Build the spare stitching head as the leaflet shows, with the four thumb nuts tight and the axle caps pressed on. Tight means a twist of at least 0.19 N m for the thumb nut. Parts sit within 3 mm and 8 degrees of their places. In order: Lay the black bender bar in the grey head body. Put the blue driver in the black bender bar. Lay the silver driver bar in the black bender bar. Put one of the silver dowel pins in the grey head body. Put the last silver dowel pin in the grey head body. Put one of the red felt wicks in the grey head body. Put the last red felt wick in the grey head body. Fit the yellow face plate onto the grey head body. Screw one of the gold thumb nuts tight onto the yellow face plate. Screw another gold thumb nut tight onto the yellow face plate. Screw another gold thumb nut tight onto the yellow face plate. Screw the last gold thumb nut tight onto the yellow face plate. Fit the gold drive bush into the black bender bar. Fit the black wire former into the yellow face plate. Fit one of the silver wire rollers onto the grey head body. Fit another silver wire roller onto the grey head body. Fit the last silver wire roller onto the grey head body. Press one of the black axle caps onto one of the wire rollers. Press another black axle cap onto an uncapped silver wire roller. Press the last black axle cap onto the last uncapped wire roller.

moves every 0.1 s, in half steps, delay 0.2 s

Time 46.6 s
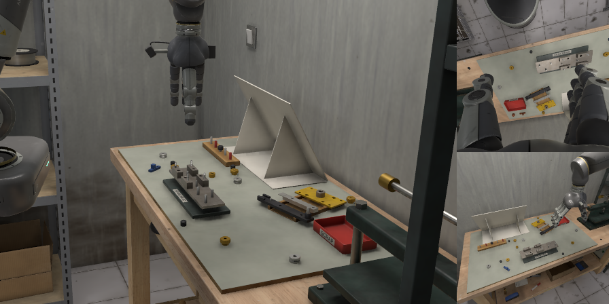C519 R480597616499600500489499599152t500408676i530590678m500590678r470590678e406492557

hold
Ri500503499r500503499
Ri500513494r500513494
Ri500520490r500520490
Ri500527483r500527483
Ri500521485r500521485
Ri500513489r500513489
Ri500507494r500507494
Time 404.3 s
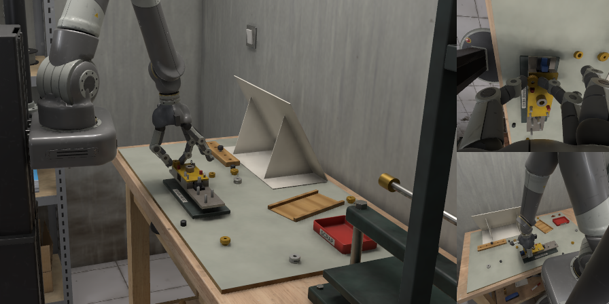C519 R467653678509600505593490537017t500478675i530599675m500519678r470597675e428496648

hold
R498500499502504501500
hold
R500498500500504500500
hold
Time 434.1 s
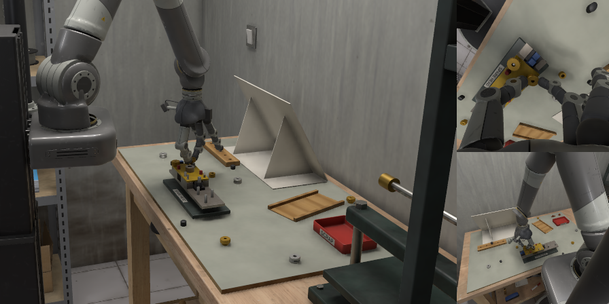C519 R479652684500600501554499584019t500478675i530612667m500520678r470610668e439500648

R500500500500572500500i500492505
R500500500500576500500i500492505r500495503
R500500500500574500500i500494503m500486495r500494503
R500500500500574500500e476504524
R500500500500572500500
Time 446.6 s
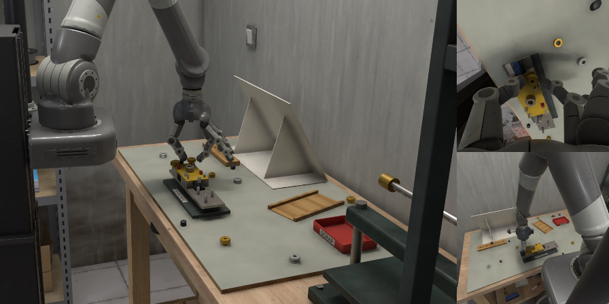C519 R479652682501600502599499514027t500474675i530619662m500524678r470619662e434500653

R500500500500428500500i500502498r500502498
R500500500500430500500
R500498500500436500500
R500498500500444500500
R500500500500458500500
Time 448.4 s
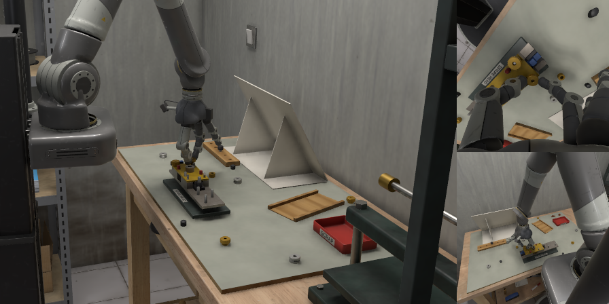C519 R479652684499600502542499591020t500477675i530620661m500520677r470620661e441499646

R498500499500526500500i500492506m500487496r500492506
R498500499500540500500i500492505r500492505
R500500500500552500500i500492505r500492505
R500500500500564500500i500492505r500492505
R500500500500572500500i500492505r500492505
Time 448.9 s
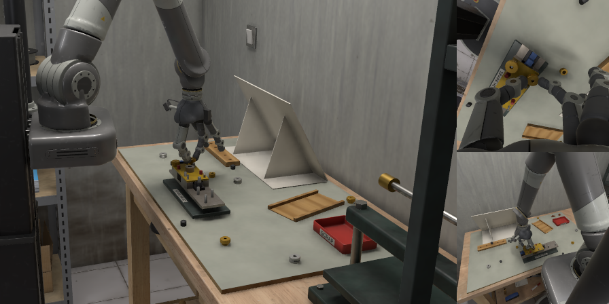C519 R479652683500600502567499574019t500478675i530608669m500520677r470607670e439499648

R500500500500574500500i500492504r500492504
R500500500500574500500i500493503e477502523
R500500500500574500500
R500500500500572500500i500497502r500497501
R500500500500564500500
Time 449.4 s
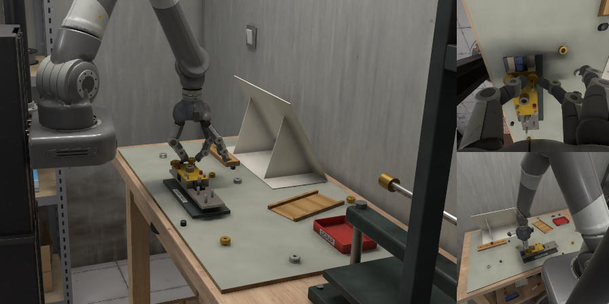C519 R479652682501600501598499519019t500477675i530597675m500520678r470598675e435500652

R500500500500554500500
R500500500500542500500
R500500500500528500500
R500500500500512500500
hold
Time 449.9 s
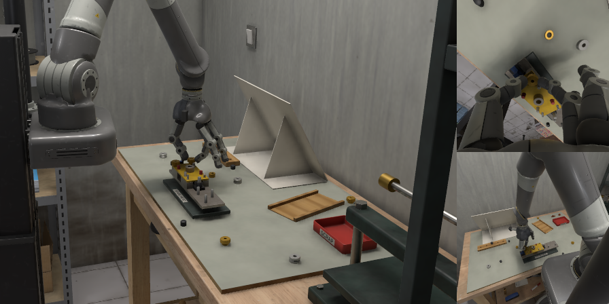C519 R478652681501600501594500466019t500477675i530595677m500520678r470595676e431501656

R502500501500500500500
hold
Rt500506498m500491497
Rt500502499m500497499
Rt500499500m500501500
R500500500t500498500m500502500
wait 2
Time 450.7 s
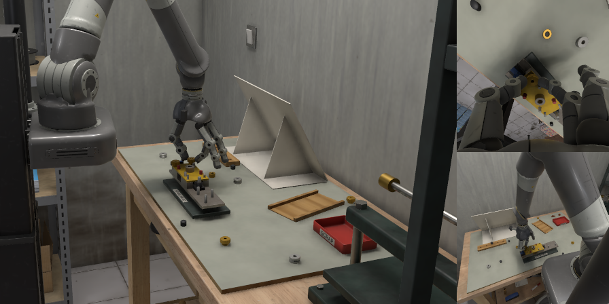C519 R478652681501600501593500463023t500475675i530595677m500522678r470595676e430501657

R500500500500498500500
R500500500500488500500
R500500500500474500500
R500500500500460500500
R500500500500448500500
R500500500500436500500i500508496m500501500r500508496
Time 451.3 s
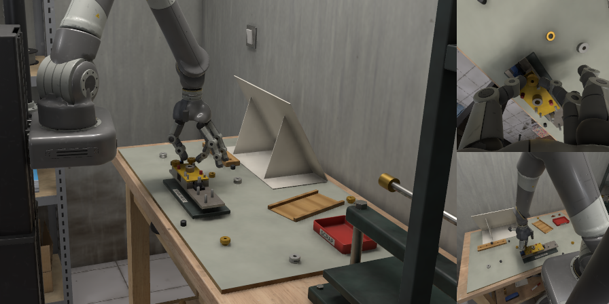C519 R478652681501600501598500482024t500475675i530595677m500522678r470595676e432501656

R500500500500428500500
R501500498500426500500m500501500
R500500497500426500500i500503498
R498500499500426500500
R500498500500430500500
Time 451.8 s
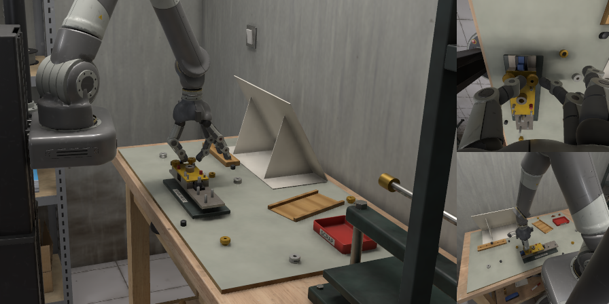C519 R479652682500600501587499549025t500475675i530603673m500523678r470603672e436500651

R500498500500436500500i500509494r500510494
R500500500500444500500t500499500i500514491m500501500r500514491
R500500500500458500500i500515490r500514491
R501500498500474500500i500512491r500511492
R501500498500488500500i500508494r500508493
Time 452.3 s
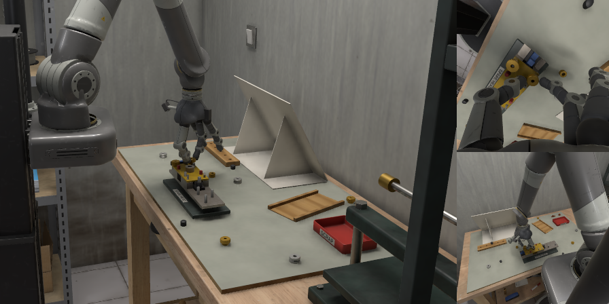C519 R479652684500600501546499589026t500474675i530616664m500524678r470615664e440499647

R500500500i500505496r500506495
hold
Ri500501499
Rt500504500m500496500
hold
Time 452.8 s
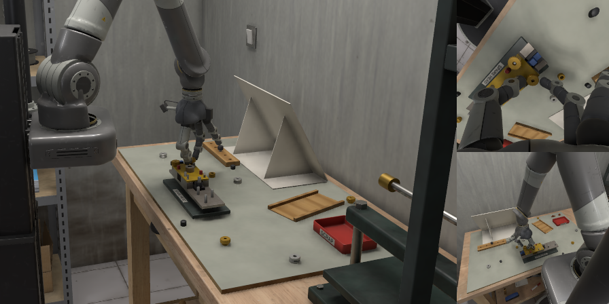C519 R479652684500600501541499591026t500474675i530624657m500524678r470625657e441499647

Rm500496500
Rt500501500m500496499r500499501
Rt500504499i500499501m500491497r500495504
Rt500508497i500494505m500486494r500493506
R500500500500502500500i500491507m500487495r500492506
R500500500500512500500t500509497i500491507m500486495r500492506
R500500500500526500500i500492506r500492506
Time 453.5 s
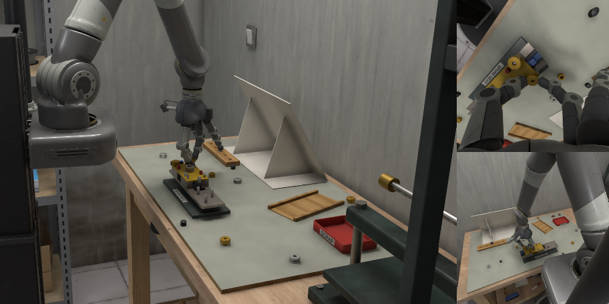C519 R480652684500600501542499591019t500477675i530619662m500520677r470619662e441499647

R500500500500540500500i500492505r500492505
R500500500500552500500i500496503r500492505
R498500499500564500500i500497502m500487496r500492505
R498500499500572500500i500497502r500492505
R500500500500574500500i500499500r500492505e478502518
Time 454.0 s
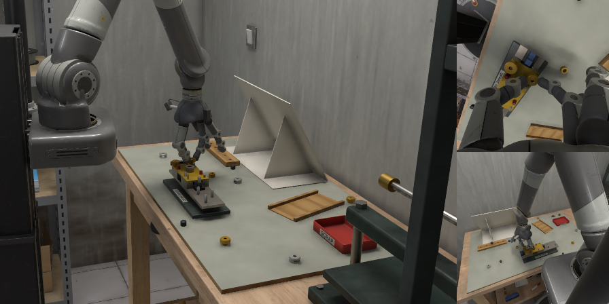C519 R480652683500600501567499574019t500477675i530608670m500520677r470608669e439500649

R500500500500574500500e477502520
R500500500500574500500i500499501e481502518
R500500500500570500500i500495503r500499500e482502516
R500500500500564500500i500496502e482502516
R500500500500556500500i500500499
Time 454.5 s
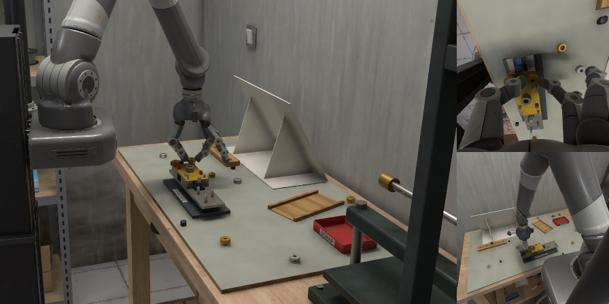C519 R478652681500600501600500505019t500477675i530606671m500520678r470598675e433500654

R500500500500540500500i500499500r500498501
R500500500501526498500i500496502r500497501
R500500500501514498500
Ri500495502
hold
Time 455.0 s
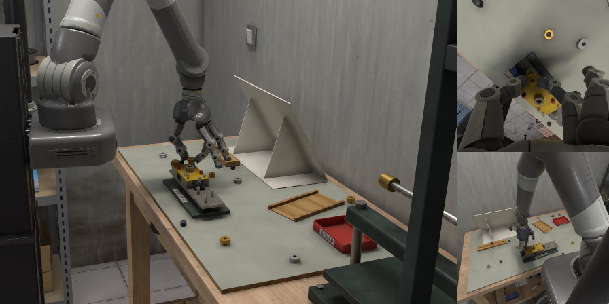C519 R477652681501600501593500464019t500477675i530600674m500520678r470595676e430501657

hold
Rt500506498i500499501m500491497
Rt500502499i500501500m500497499
Rt500499500m500501500
Rt500498500m500502500
Rt500498500
hold
R500500500500498500500
R500500500500488500500
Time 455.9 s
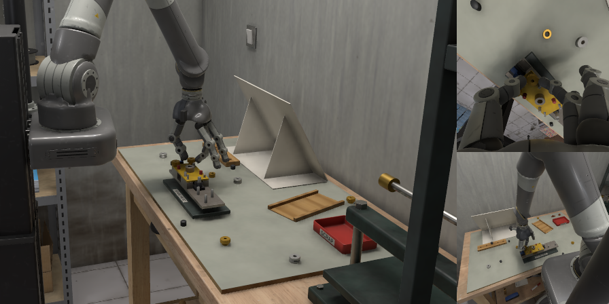C519 R478652681501600501593499464024t500475675i530597676m500522678r470595676e430501657

R500500500500474500500t500501500
R500500500500460500500i500502499m500501500r500502499
R500500500500446500500t500500501i500511493m500502500r500512494
R500500500500436500500t500499500i500516490r500517491
R501500498500430500500t500499500i500516490r500516490
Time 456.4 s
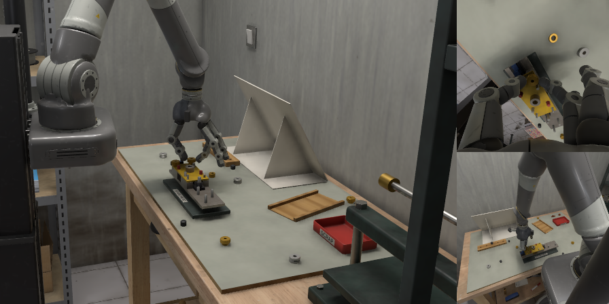C519 R478652681501600502600499494024t500475675i530600674m500523678r470598675e432500654

R501500498500426500500i500511493r500512492
R500500500500426500500i500506496
R500500500500426500500i500506495r500507495
R500500500500428500500i500506495r500507495
R500500500500434500500i500506495r500506495
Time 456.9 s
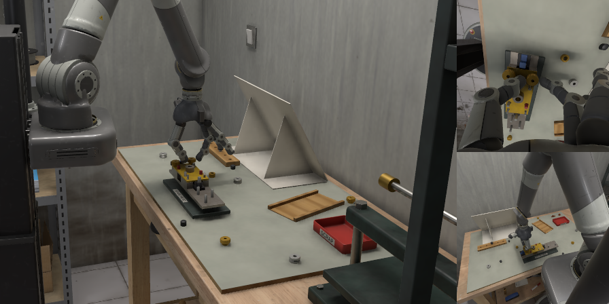C519 R479652683500600502579499561026t500474676i530618662m500524678r470617663e438500650

R500498500500444500500r500504497
R500498500500460500500r500503497
R500500500500474500500i500501499r500503497
R500500500500488500500i500501499
hold
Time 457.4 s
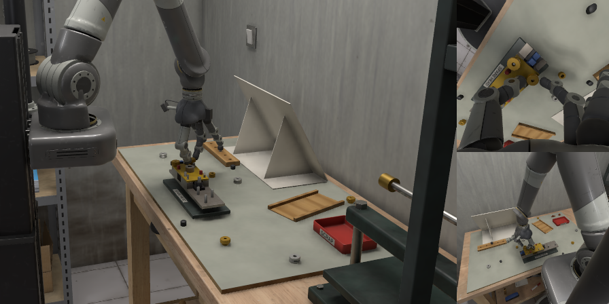C519 R480652684499600502542499591026t500474676i530624658m500524678r470624657e441499646

R500500500500500500500
hold
Rt500504500m500496500
Rt500502500i500499501m500496499r500499501
Rt500505499i500495505m500491498r500494505
Rt500508497i500493506m500487495r500493506
R498500499500502500500t500509497i500493506m500487495r500492506
R498500499500512500500t500509497i500492506m500487495r500492506
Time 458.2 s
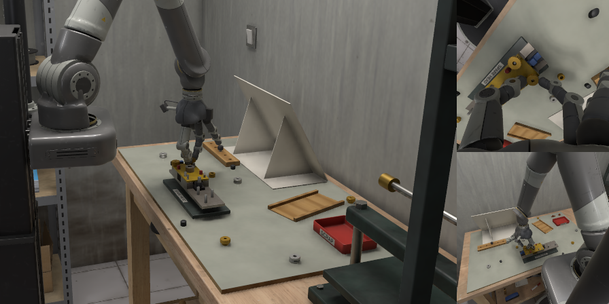C519 R480652684499600502541499591021t500476676i530622659m500520678r470622659e441499646

R498500499500526500500i500492506m500487496r500492506
R498500499500540500500i500492506r500492505
R500500500500552500500i500492505r500492505
R499500502500564500500i500493504r500492505
R500500500500572500500r500492505
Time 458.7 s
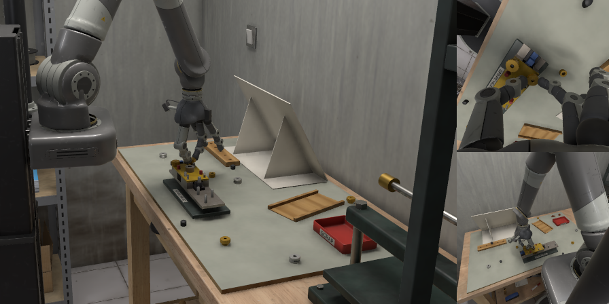C519 R480652683500600502562499579019t500478675i530610669m500520677r470609668e439499648

R500500500500574500500i500494503r500492505
R500500500500574500500i500494503r500493503e478502521
R500500500500574500500e477504523
R500500500500572500500i500495502r500497501
R500500500500564500500
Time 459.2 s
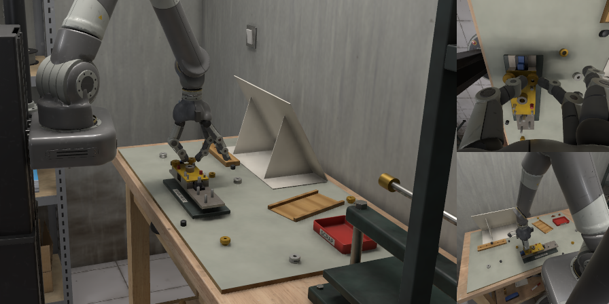C519 R479652682501600501598499519019t500477675i530600674m500519677r470597675e433500653

R502500501500554500500i500496502r500498501
R502500501500542500500
R500500500500528500500
R500500500500514500500
hold
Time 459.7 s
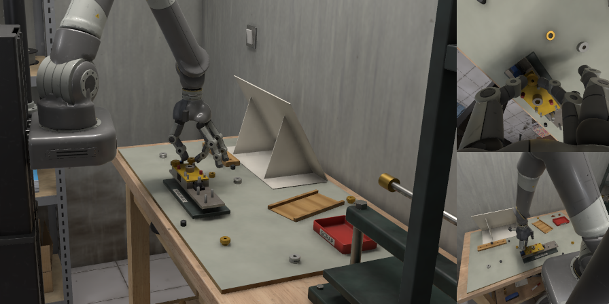C519 R478652681501600501594500467018t500477675i530595676m500519677r470595676e430501657

Rt500505498m500492497
Rt500503499i500502499m500496498r500502499
Rt500502500m500497499
Rt500501500i500501500m500499500r500501500
Rt500499500i500499501m500501500r500499501
Rt500498500m500501500
Rm500501500
R500500500i500499500
R500500500500496500500
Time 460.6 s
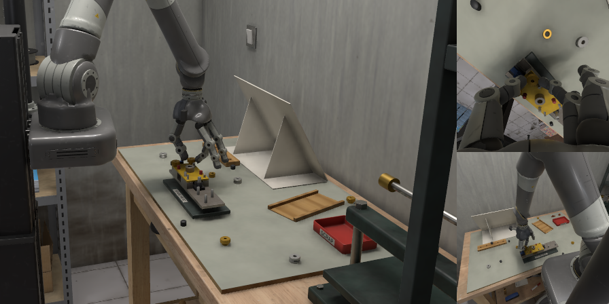C519 R478652681501600501593500464023t500475676i530595677m500522678r470595677e430501657

R500500500500486500500
R500500500500476500500t500501500
R500500500500460500500
R500498500500446500500
R500498500500436500500
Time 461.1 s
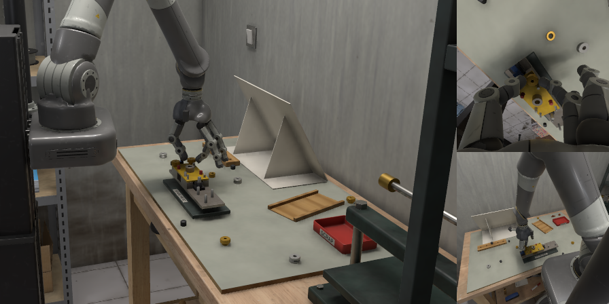C519 R478652681501600501597500478024t500475676i530594677m500522678r470595677e431501656

R500500500500430500500
R498502499500426500500
R500500500500426500500
R500500500500426500500
R500500500500428500500
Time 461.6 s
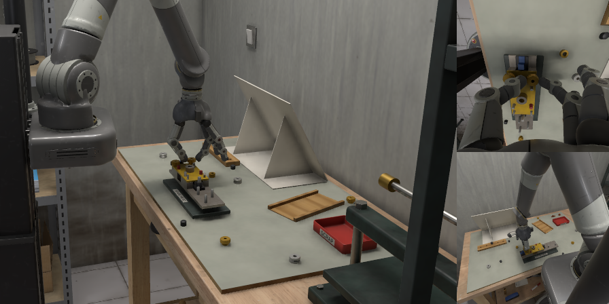C519 R479652682500600501587499549023t500475676i530594677m500522678r470595677e436500651

R501500498500436500500
R501500498500444500500
R500500500500458500500
R500498500500474500500
R500498500500488500500
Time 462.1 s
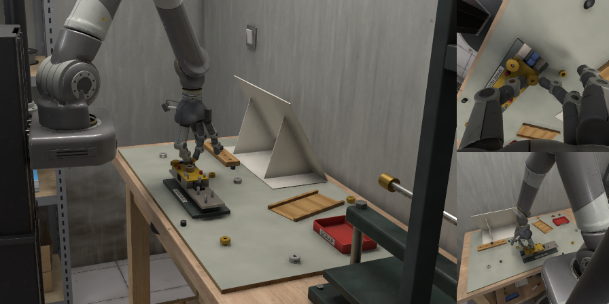C519 R480652684500600501548499588023t500475676i530594677m500522678r470595677e440500647

hold
Ri500507496m500501500r500507496
hold
Ri500529481r500529481
Rt500503499i500524484m500494498r500523485
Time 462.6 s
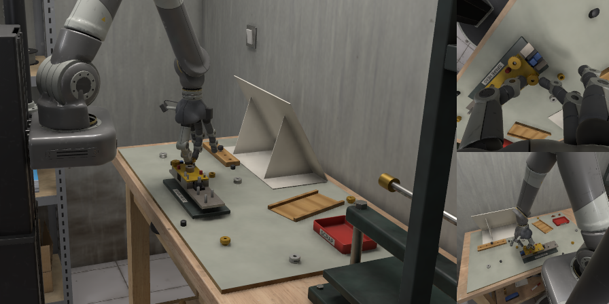C519 R479651684500600501541499591024t500475676i530599674m500523678r470599674e440499646

Rt500503500i500518487m500497500r500518487
Rt500502499i500505496m500496499r500505496
Rt500505498i500496503m500492497r500499501
Rt500508497i500492506m500487495r500493506
R500500500500502500500i500492506r500490508
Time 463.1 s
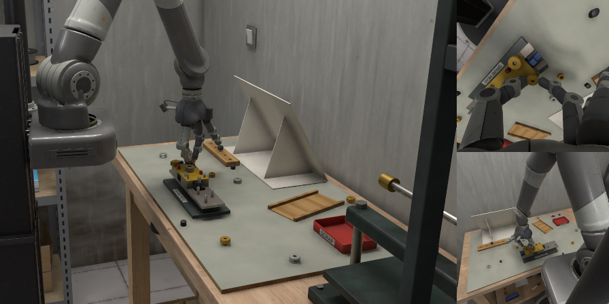C519 R479651684500600501541499591020t500477675i530622659m500520677r470623659e440499646

R498500499500512500500t500508498i500492506m500488496r500490508
R500500497500524500500i500492505r500492506
R498500499500540500500i500492505r500494504
R500502500502554501500i500492505
R500502500502564501500i500492505
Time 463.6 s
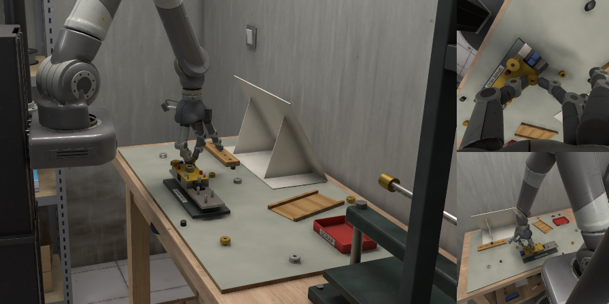C519 R479651683500600501557499582018t500478675i530609668m500519677r470610669e439499648

R500500500500572500500i500492505r500497502e478502521
R500500500500574500500i500491504r500496502
R500502500500574500500
R500502500500574500500
R500500500500572500500i500498501m500487496r500496502
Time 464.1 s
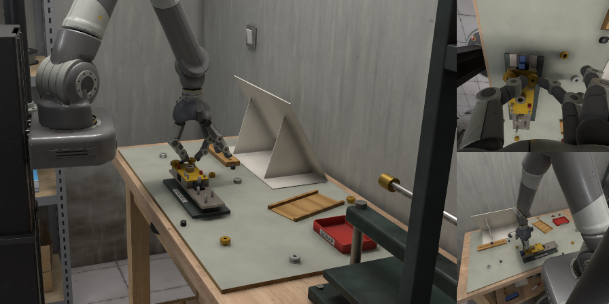C519 R479651682500600502594499534018t500478675i530597675m500519677r470605672e436500651

R500502500500566500500t500508497r500495502
R500502500500556500500
R500502500500540500500r500495502
R500502500500526500500r500495502
R500502500500514500500
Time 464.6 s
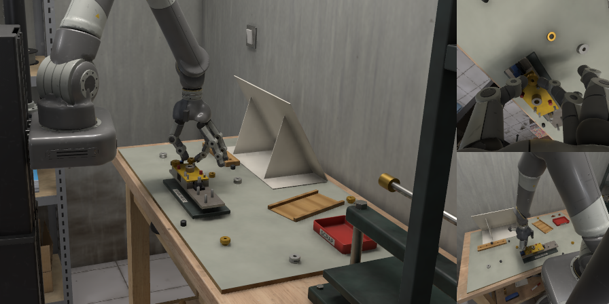C519 R478651681501600501596500472017t500478675i530594676m500519677r470599674e431500655

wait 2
Rt500506498m500491497
Rt500502499m500497499
Rt500499500m500501500
Rt500498500m500502500
Rt500498500
Rm500501500
R500500500500496500500t500499500i500502499m500501500r500502499
R500500500500486500500
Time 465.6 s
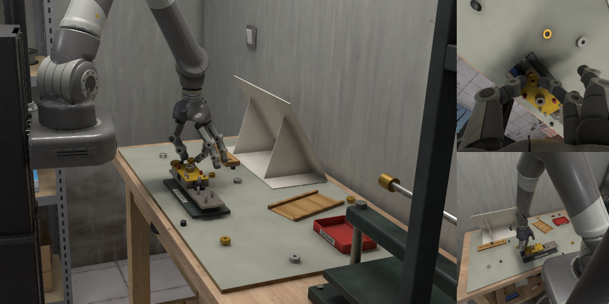C519 R477652681501600501593500463022t500476675i530594676m500522677r470594676e430501656

R502500501500474500500
R502500501500460500500
R501498498500446500500
R500498500500436500500
R500500500500428500500
